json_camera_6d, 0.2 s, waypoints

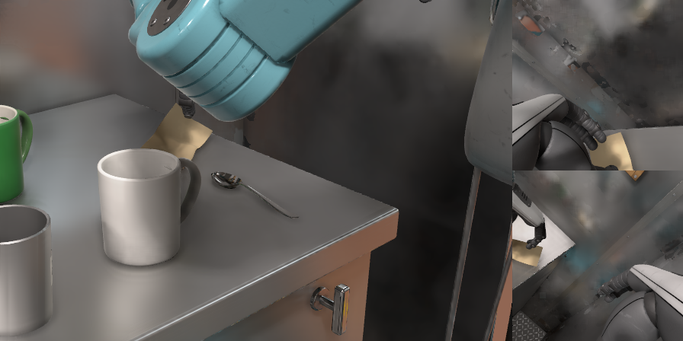R 165 -235 1010, -2 92 40, -70 -30 65, 96, tips 15 -12 123, 21 106 124, 4 106 125. L -82 -90 1012, 1 87 49, -7 49 -87, 32, tips 15 -24 124, 21 -70 125, 4 -71 125. Camera 400, 2 -92 -40
{"right": {"position": [0.165, -0.235, 1.010], "rotation": [-0.712, 0.264, -0.651, -0.702, -0.300, 0.646], "gripper": 0.096, "thumb": [0.015, -0.012, 0.123], "index": [0.021, 0.106, 0.124], "middle": [0.004, 0.106, 0.125]}, "left": {"position": [-0.082, -0.090, 1.012], "rotation": [0.998, 0.026, -0.065, -0.070, 0.491, -0.868], "gripper": 0.032, "thumb": [0.015, -0.024, 0.124], "index": [0.021, -0.070, 0.125], "middle": [0.004, -0.071, 0.125]}}

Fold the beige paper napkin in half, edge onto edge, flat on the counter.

{"right": {"position": [0.165, -0.235, 1.010], "rotation": [-0.712, 0.264, -0.651, -0.702, -0.301, 0.646], "gripper": 0.096, "thumb": [0.015, -0.012, 0.123], "index": [0.021, 0.106, 0.124], "middle": [0.004, 0.106, 0.125]}, "left": {"position": [-0.075, -0.092, 1.013], "rotation": [0.995, -0.055, 0.081, 0.097, 0.475, -0.875], "gripper": 0.026, "thumb": [0.015, -0.026, 0.124], "index": [0.021, -0.067, 0.126], "middle": [0.004, -0.066, 0.125]}}
